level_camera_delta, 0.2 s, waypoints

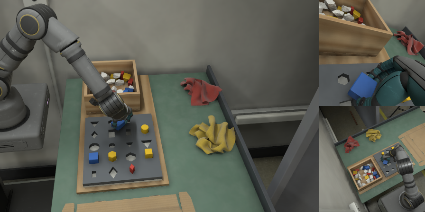R -107 837 817, -25 97 8, 60 9 79, 34, tips 12 15 104, 18 61 105, 3 62 106. Base. Camera 897, 3 67 74, 100 -5 0

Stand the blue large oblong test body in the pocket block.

R504504502503501501486t501510499i500493499m500495499 B500500500
